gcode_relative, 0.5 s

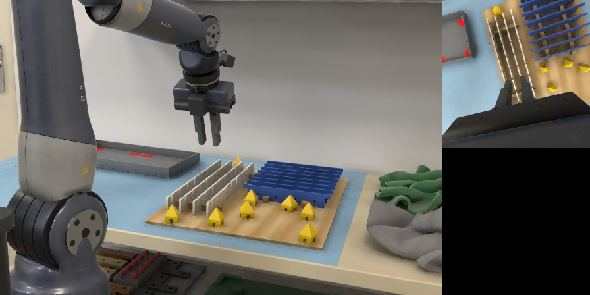R 448 -86 938, 34 0 -94, 0 -100 0, 20. Base. Camera -534 -448 1171, 92 31 -23, 33 -94 2

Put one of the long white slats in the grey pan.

G91 G1 X23.9 Y22.6 Z-28.9 A-0.1 B-2.3 C-0.1 S19.6
